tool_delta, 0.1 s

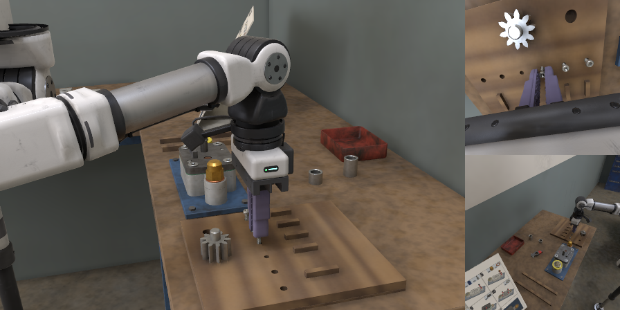R 25 338 602, 0 100 0, -24 0 97, 10. Base. Camera 383, -1 36 93, 100 3 0

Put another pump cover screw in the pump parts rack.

R499500504500500500490 B500500500
